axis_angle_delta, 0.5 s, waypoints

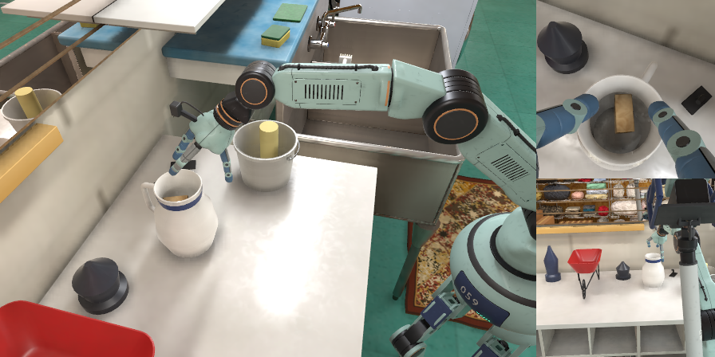R 623 -473 268, 59 -33 -74, -70 -66 -27, 100, tips 0 -33 149, 19 20 157, -98 56 126. Camera 783 177 832, -36 -63 -69, -86 51 -1

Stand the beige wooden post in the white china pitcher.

position: -3.1 2.4 5.7; rotation: -0.55 -0.83 0.00 6.0; gripper: 10.0; thumb: 0.0 0.0 0.0; index: 0.1 0.0 0.0; middle: 0.0 0.0 0.0
